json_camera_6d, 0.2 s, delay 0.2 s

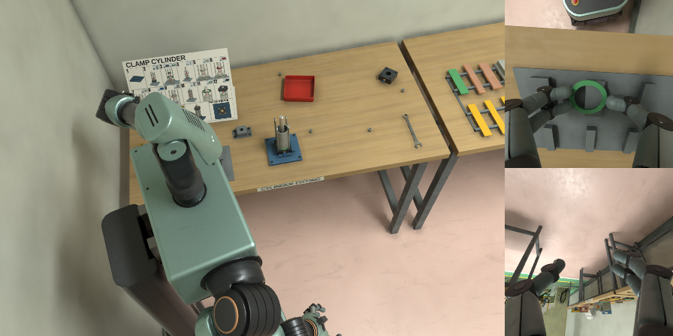R 225 462 1317, 51 19 84, -57 -66 49, 70, tips 0 -44 145, 12 43 147, -12 43 147. L -180 30 1736, 9 54 84, -98 18 -1, 44, tips 0 31 130, 12 -30 131, -12 -30 131. Base. Camera 2317, -9 -54 -84
{"right": {"position": [0.225, 0.462, 1.317], "rotation": [-0.646, 0.728, 0.229, -0.569, -0.659, 0.492], "gripper": 0.070, "thumb": [0.000, -0.044, 0.145], "index": [0.012, 0.043, 0.147], "middle": [-0.012, 0.043, 0.147]}, "left": {"position": [-0.180, 0.030, 1.736], "rotation": [0.153, 0.823, -0.548, -0.984, 0.179, -0.006], "gripper": 0.044, "thumb": [0.000, 0.031, 0.130], "index": [0.012, -0.030, 0.131], "middle": [-0.012, -0.030, 0.131]}, "base": [0.000, 0.000, 0.000]}

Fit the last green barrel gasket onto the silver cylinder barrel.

{"right": {"position": [0.225, 0.462, 1.317], "rotation": [-0.646, 0.728, 0.228, -0.569, -0.659, 0.492], "gripper": 0.070, "thumb": [0.000, -0.043, 0.145], "index": [0.012, 0.043, 0.147], "middle": [-0.012, 0.043, 0.147]}, "left": {"position": [-0.180, 0.024, 1.727], "rotation": [0.158, 0.822, -0.548, -0.983, 0.183, -0.008], "gripper": 0.029, "thumb": [0.000, 0.026, 0.128], "index": [0.012, -0.028, 0.130], "middle": [-0.012, -0.027, 0.130]}, "base": [0.000, 0.000, 0.000]}
